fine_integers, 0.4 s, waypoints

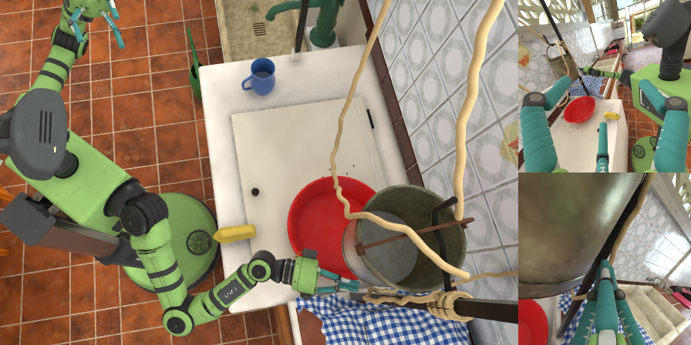R 235 -738 482, 40 -90 15, -51 -8 86, 2. L 344 62 680, -49 -87 -7, -86 47 22, 102. Camera 100 -553 1379, 25 18 -95, 59 -81 0
23549,-73826,48229,14617,-772,7701,182,34426,6188,67982,9981,-13484,6347,10200

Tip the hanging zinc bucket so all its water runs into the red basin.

27081,-80388,49066,14701,-874,8020,0,34448,6139,67973,9984,-13484,6342,10200
